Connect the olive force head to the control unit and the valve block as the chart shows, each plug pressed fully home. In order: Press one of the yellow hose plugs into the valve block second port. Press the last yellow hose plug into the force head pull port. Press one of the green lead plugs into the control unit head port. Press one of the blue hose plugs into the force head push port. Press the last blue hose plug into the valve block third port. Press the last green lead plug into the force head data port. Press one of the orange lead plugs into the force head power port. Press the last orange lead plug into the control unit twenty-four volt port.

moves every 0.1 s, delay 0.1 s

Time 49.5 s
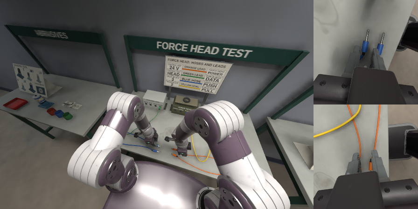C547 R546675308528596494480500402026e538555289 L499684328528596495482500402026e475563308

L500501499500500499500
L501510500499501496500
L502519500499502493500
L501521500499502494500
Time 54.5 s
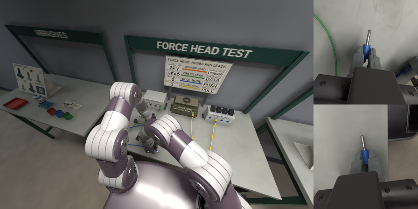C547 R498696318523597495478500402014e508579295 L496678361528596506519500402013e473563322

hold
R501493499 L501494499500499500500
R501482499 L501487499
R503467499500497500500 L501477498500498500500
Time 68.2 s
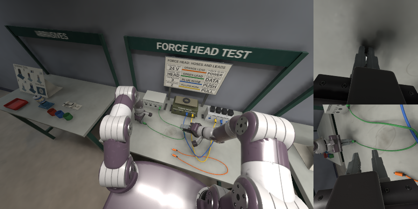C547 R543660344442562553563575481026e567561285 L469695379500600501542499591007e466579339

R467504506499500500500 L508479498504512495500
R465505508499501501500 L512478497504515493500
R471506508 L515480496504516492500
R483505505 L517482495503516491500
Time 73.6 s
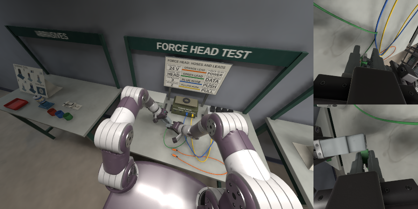C547 R521671353444563554565574481014e554571294 L526670361563575481572434478026e477573329

L496494500
L489486502
L478480503502500504500
L466478502504499510500
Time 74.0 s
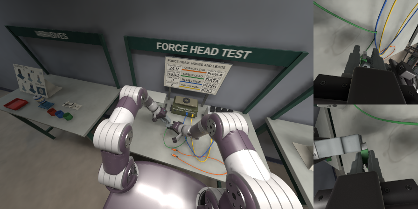C547 R521671353444563554565574481014e554571294 L523667362563575481572434478026e474570327

R503497501499500499500 L457479502506498514500
R508493506498499496500 L453485502507499516500
R513492512495498493500 L451491503507499517500
R518493518492496489500 L450494504507499518500
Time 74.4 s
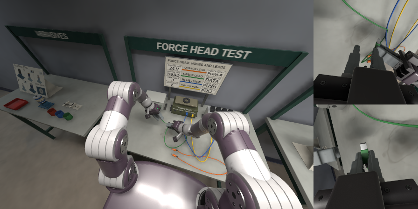C547 R524670355445566551567571480014e555568295 L504659364547587490584452475026e469559319

R521495521490495487500 L450497505508499518500
R523497523489495486500 L449499505508499518500
R524500523489496485500 L449500505508499518500
R525503524490497485500 L448501505508500518500
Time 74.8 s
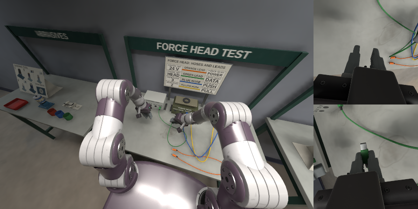C547 R531668364454580539579557476014e557565301 L486658366528596500592473472026e466555315

R525508525491499484500 L454501504507500516500
R525512526493500483500 L463501503505500513500
R524516526496501482500 L476501502503500509500
R522519525499501481500 L489501500
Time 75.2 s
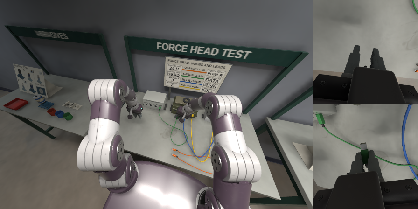C547 R543672377475594525591531473014e556570313 L465659368506599511596497471026e463553312

R519522522502502481500
R516523519505502481500
R511521515506501484500
R506518511506500488500 L501499499501500500500
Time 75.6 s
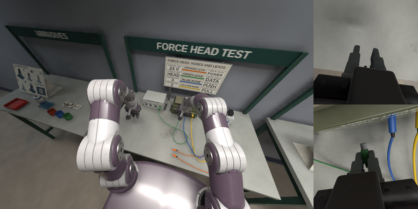C547 R551681386501596529595508471014e551580318 L463659368503599511596500471026e463553312

R504513506504500493500
R501506502502500497500
R500501499
hold
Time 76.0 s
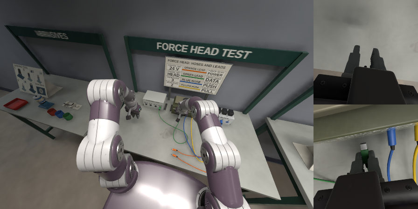C547 R552686389509594533596501472014e550584320 L464660369504599512596500471026e463553312

hold
hold
R501499498
R501500497
hold
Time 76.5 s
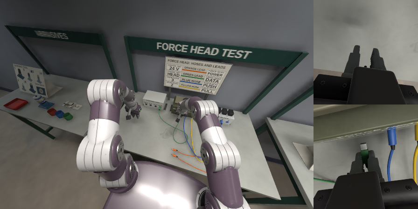C547 R552686389509594533596501472014e550584320 L464660369504599512596500471026e463553312

R501499498
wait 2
R501500503501500499500
R502500507502500499500
R503500508
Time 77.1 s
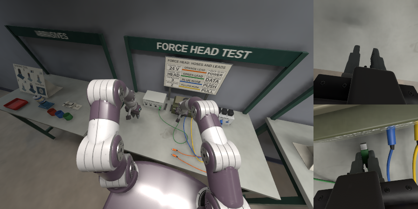C547 R553686390510594534596500472014e550585320 L464659369504599512596500471026e463553312

R503499507
R503499507
R503499507
R503498507501500500500
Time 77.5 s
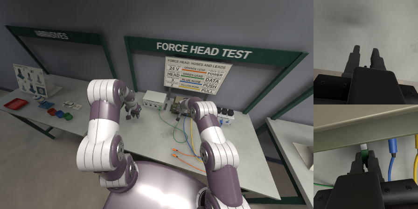C547 R554687393510593534596500472014e550587321 L464659369504599512596500471026e463553312

R503499509
R504499510 L501499499
R504499511
R504499510
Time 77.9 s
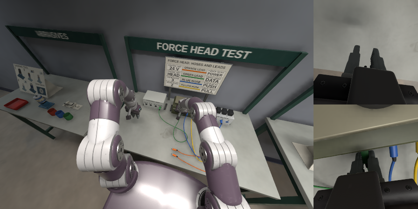C547 R555687397510594534596500472014e551590323 L464659369504599512596500471026e463553313

hold
R502499503
R501499500
R500499499
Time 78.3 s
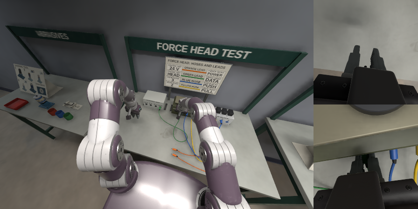C547 R555687397510593534596500472014e551589323 L464659369504599512596500471026e463553313

hold
hold
R501499499500500500512 L503500494500497500500
R500497498 L507502490501492500500
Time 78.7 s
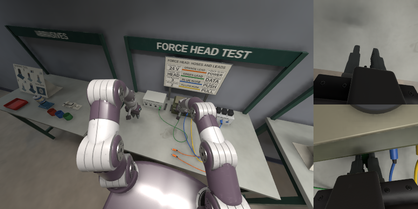C547 R554687396510593535596500472014e551589322 L464659368504599512596500472026e463553311

R500487496 L511504486503487500500
R499477493501499500500 L512505483503483499500
R497472486500493500500 L513505481503481499500
R494474478499487500500 L512505482503481500500
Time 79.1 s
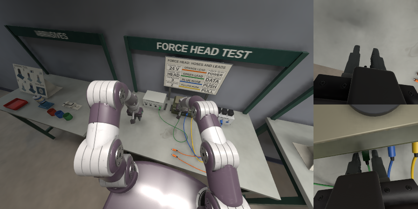C547 R554680394509593535596500473026e551581319 L468662362501599516600500492026e465552307

R493479473499483500500 L512506482503481500500
R492484470499481500500 L513506483504481500500
R491489468499480501500 L513506482504481500500e509501491
R491492467499481501500 L512505482503481500500e509501493
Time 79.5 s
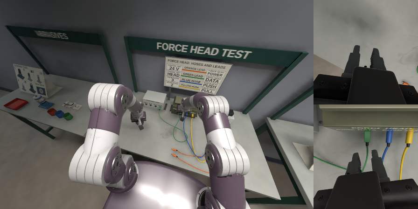C547 R550672383501593536600500498026e552568311 L473665355495598520598500520026e469552302

R491494467500481500500 L512506482503480501500e510500495
R491496467500481500500e502492492 L512506482503480501500e510503494
R491497466499480500500e502493494 L512506482503480501500e510505493
R491497465499480500500e502492493 L511507482503480501500e510505494
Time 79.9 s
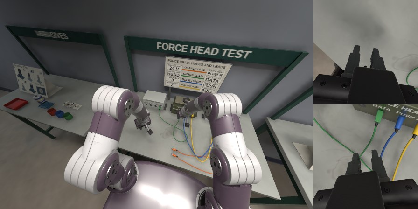C547 R547670370491593535597500526026e553561305 L478667348488597522588500547026e473553299

R491499464500480501500e502493493 L511507482503480501500e511505497
R491501465500481501500e503494494 L511507481503480501500e513504500
R491502466500481500500e502495495 L511508481502481501500e515504503
R491503465499481500500 L511508481502481502500e517504506
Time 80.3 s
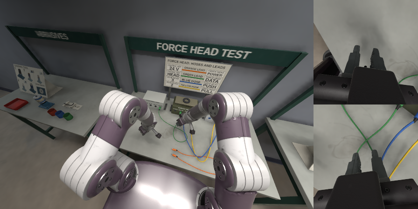C547 R543670355482593530586500552026e554557301 L482671341479595522571500570026e479556299

R492504464499480500500e501498492 L511508482502480502500e520504507
R492505465500480500500e502498495 L510509482502481502500e519506506
R492506466500481500500 L509509485501485501500
R492509466500481500500 L506509489501489501500
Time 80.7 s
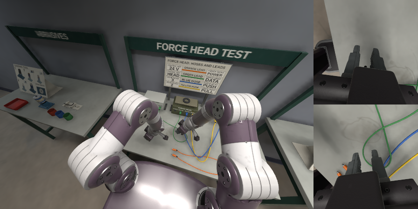C547 R539672341474594523567500574026e554555298 L487675333470594517549500587026e487558301

R492510466500481500500 L503505493
R492512467500481499500
R492516470499481499500
R493519473499481500500
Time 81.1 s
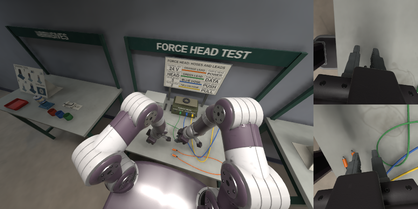C547 R536677327469594515544500590026e554558295 L488677331468593516543500591026e488559301

R496520481500486500500
R498518488500491500500
R499511494500495500500
hold
